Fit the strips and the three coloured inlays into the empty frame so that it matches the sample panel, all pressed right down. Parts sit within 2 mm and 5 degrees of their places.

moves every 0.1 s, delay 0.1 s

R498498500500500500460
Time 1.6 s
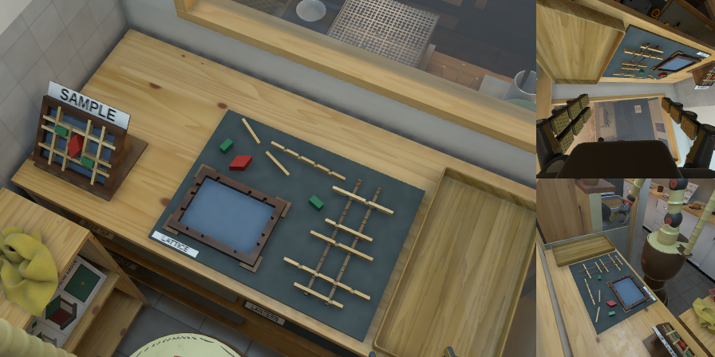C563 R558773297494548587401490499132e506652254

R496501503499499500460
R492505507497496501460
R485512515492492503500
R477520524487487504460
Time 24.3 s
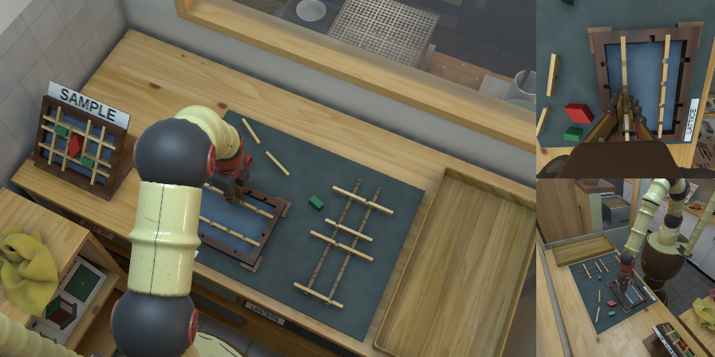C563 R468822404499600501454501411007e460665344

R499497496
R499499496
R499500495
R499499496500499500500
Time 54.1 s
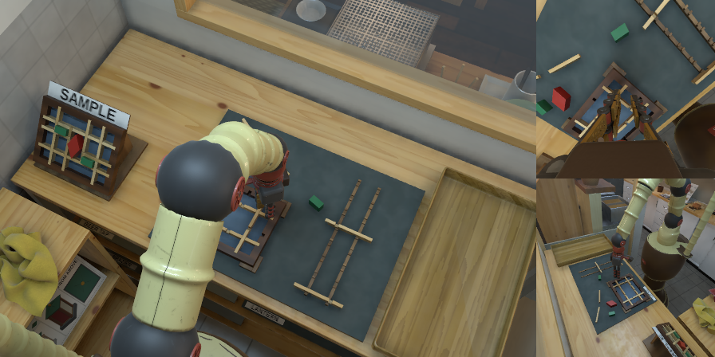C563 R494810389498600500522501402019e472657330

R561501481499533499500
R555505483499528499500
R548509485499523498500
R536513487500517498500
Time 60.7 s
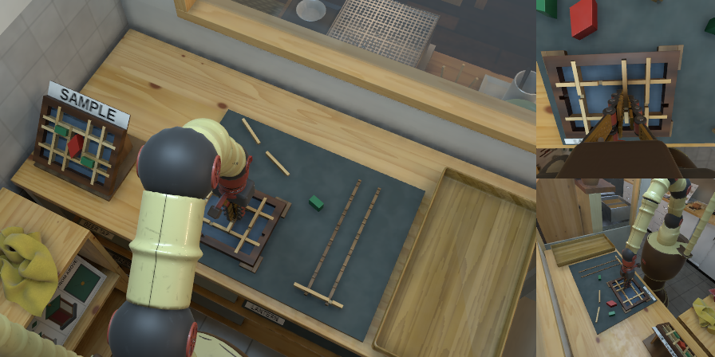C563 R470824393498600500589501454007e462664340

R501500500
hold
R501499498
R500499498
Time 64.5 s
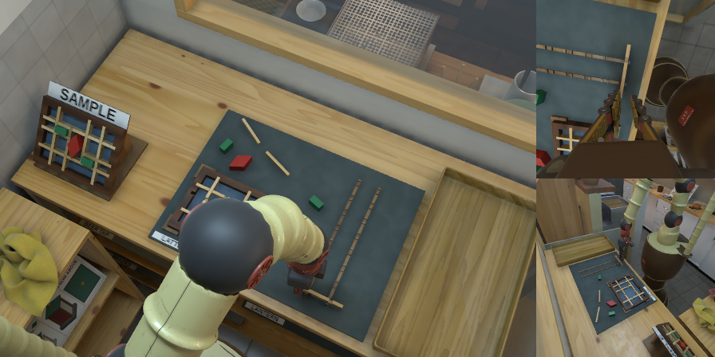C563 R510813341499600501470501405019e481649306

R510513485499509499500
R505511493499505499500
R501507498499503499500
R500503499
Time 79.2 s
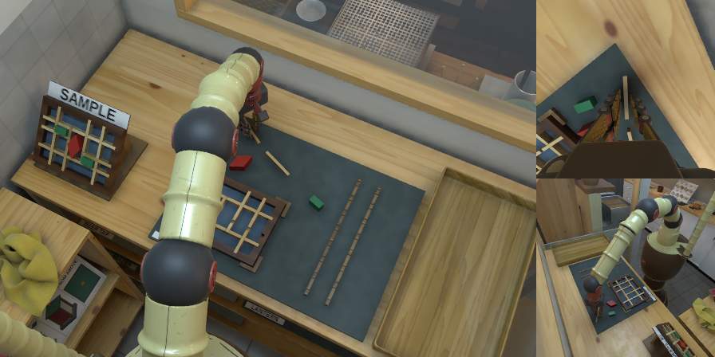C563 R479827458500600499587501550019e465698371

hold
R500498499
hold
hold
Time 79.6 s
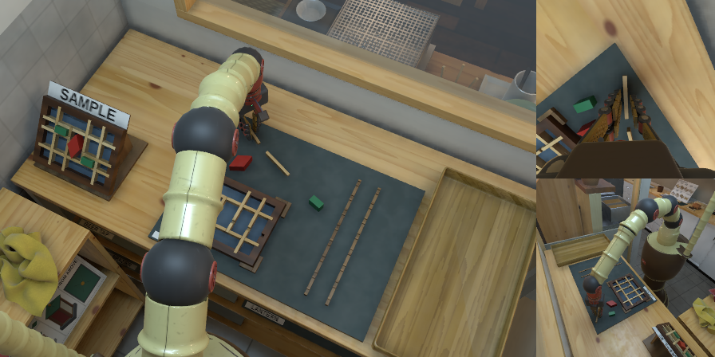C563 R479827458500600499587501550015e465698371

hold
hold
hold
hold
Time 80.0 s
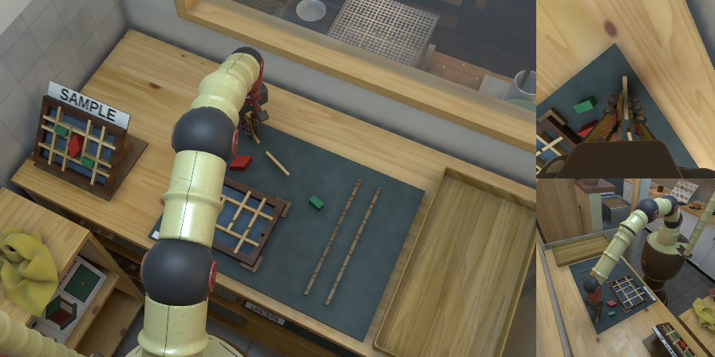C563 R479827458500600499587501550008e465698371

hold
R500489498
R500480497500501500500
R500469494500506500500
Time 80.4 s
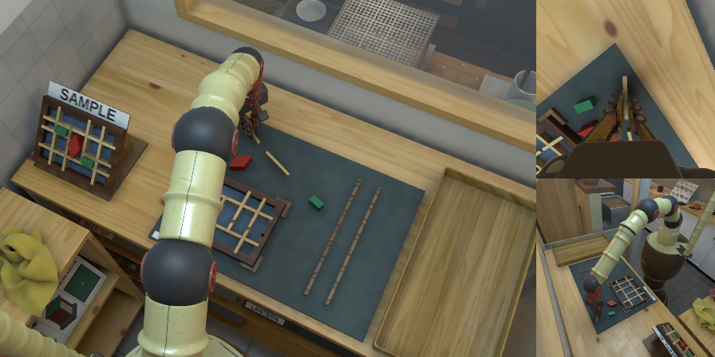C563 R479827458500600499587501550007e465697371

R499467486500513501500
R499470472500526501500
R498478457499537502500
R498487450499544503500
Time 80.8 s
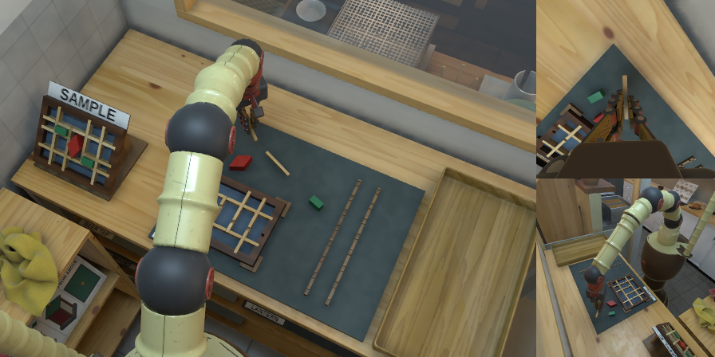C563 R479814452499600500595501531007e465686364

R497492450499547503500
R497496451499548503500
R497498453500548503500
R498498454501549503500
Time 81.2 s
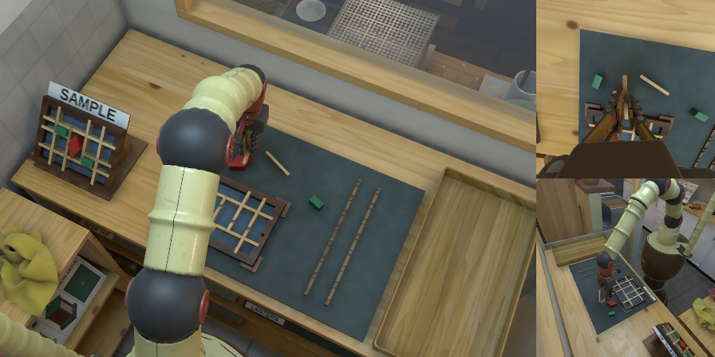C563 R478810432496600502594505465007e466671352

R498498454501549502500
R498498454501548502500
R498499454501548502500
R498501453501548501500
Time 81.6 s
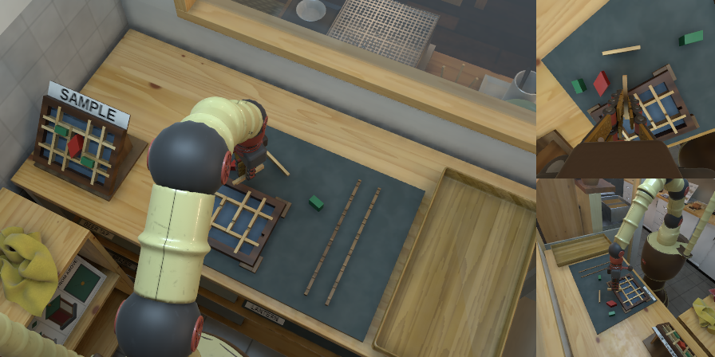C563 R478810415495600507555509417007e466661340

R497502452501546501500
R497505455501540500500
R498507460501534500500
R499511469501526500500
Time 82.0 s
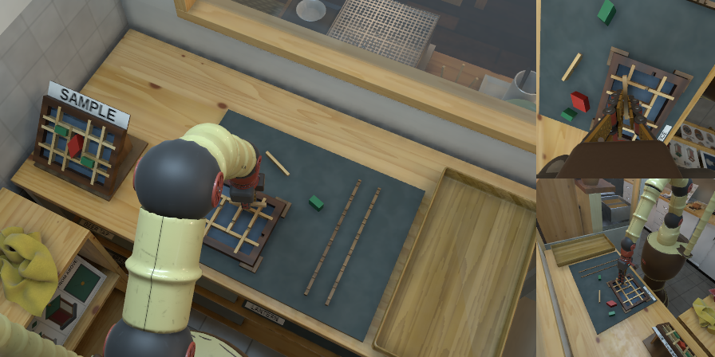C563 R478812393500599512484512402007e464655329

R500514478500519500500
R500514488500511500500
R500511496500505500500
R500506498
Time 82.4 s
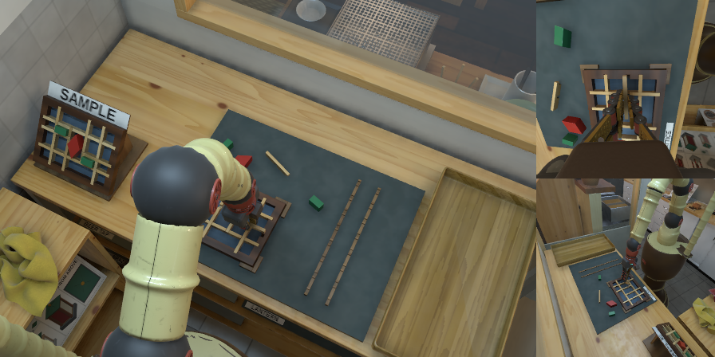C563 R478818384504599512456512411007e464656328

R500502498
hold
R500498499
hold
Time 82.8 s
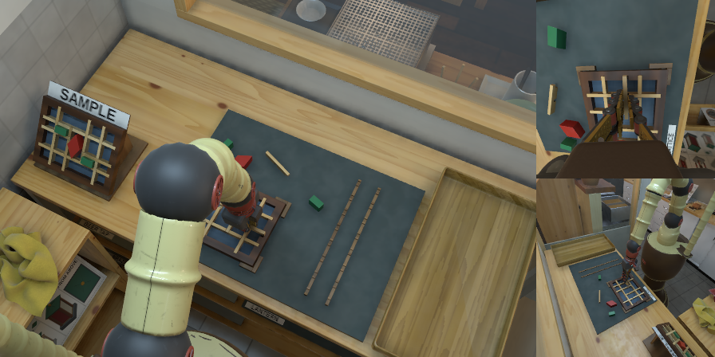C563 R477820384504599512455512412007e464657330

hold
hold
hold
R500499499
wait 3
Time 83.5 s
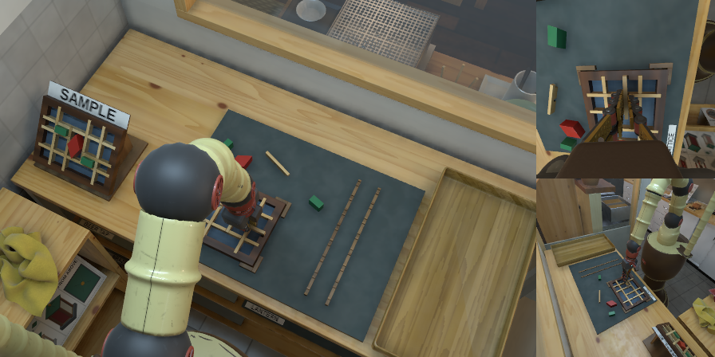C563 R477820384504599512455512412007e464657330

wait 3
R500499499500501499500
R499501498
R499503498
R500503498
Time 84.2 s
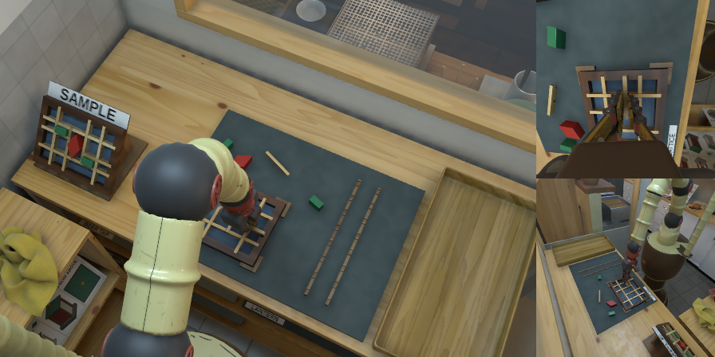C563 R477821384505599512454513412007e463658330

R500501498500500501500
R500500497498500501500
R500501498495500502500
R501502499493500503500
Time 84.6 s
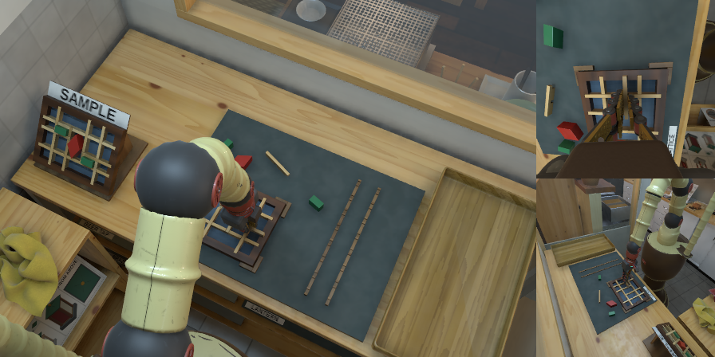C563 R477822384504599510454511412007e464658331

R501504500493500504500
R501505500496500503500
R500498498501500500500
R500497498
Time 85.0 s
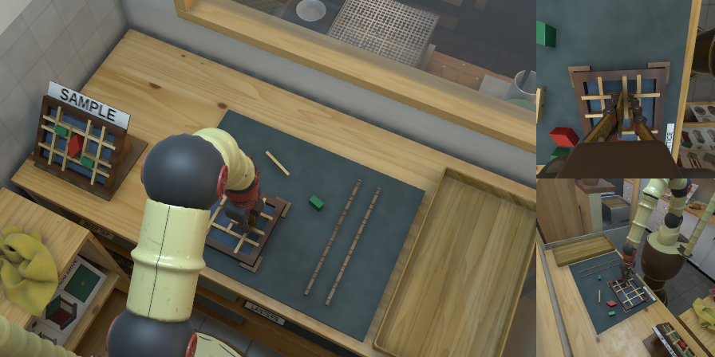C563 R477823384501600501454501411008e465660335

hold
hold
hold
hold
R500495499
